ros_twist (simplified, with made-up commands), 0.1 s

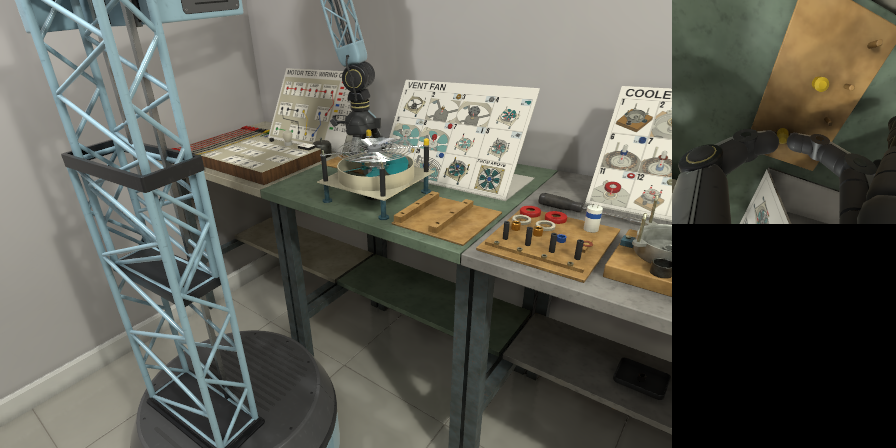R 623 -80 820, -1 0 -100, 96 27 -1, 9, tips 0 -18 159, 30 124 157, 0 14 160, -30 125 157. Camera -541 -924 1322, 68 58 -45, 61 -79 -8

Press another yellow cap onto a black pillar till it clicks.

twist: {linear: {x: 0.000, y: 0.000, z: 0.000}, angular: {x: 0.00, y: 0.00, z: 0.00}}
gripper: {position: 0.000}
thumb: {thumb_x: 0.000, thumb_y: 0.000, thumb_z: 0.000}
index: {index_x: 0.000, index_y: -0.027, index_z: 0.021}
middle: {middle_x: 0.000, middle_y: 0.000, middle_z: 0.000}
ring: {ring_x: 0.000, ring_y: -0.026, ring_z: 0.021}
